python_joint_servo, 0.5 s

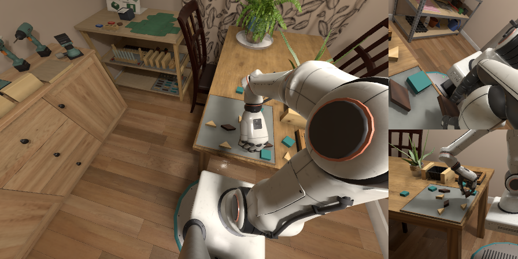R joints -9 3 125 -42 106 135, 347 -6 72, 0 0 -100, -92 -39 0, 14, tips 21 41 176, 22 90 178, 10 63 90, -14 59 81, -31 59 73. Torso joints 377. Base. Camera 7 175 668, 50 14 -85, 27 -96 0
arm.servo_j([-0.158, 0.060, 2.181, -0.731, 1.856, 2.364])
arm.gripper.move(0.014)
arm.move_thumb(0.021, 0.041, 0.176)
arm.move_index(0.022, 0.090, 0.178)
arm.move_middle(0.010, 0.063, 0.090)
arm.move_ring(-0.014, 0.059, 0.081)
arm.move_little(-0.031, 0.059, 0.073)
torso.move(0.377)
base.move(0.000, 0.000, 0.000)

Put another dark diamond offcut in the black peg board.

arm.servo_j([0.002, 0.059, 2.141, -0.809, 1.892, 2.256])
arm.gripper.move(0.000)
arm.move_thumb(0.023, 0.061, 0.171)
arm.move_index(0.024, 0.072, 0.172)
arm.move_middle(0.009, 0.063, 0.090)
arm.move_ring(-0.015, 0.061, 0.080)
arm.move_little(-0.031, 0.059, 0.072)
